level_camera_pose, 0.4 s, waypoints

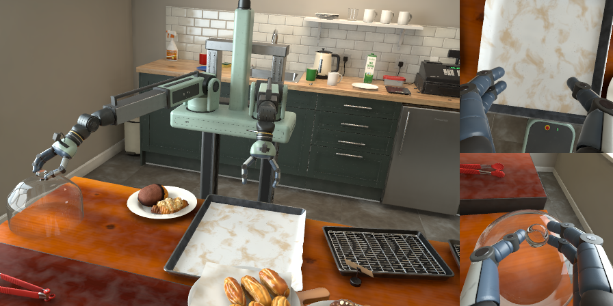R -609 631 1324, -46 56 -69, -88 -19 43, 29, tips 0 -23 145, 12 23 146, -12 22 146. L 146 639 1364, -5 91 -42, -99 0 11, 92, tips 0 55 146, 12 -54 147, -12 -54 147. Camera 811, 2 36 93, 100 -6 0
R348658581454556431412481543029t500500500i500500500m500500500 L536660591495591458401500511092t500500500i500500500m500500500

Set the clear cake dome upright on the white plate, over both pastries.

R348649582454556431412480542014t500526489i500478492m500479492 Li500499500
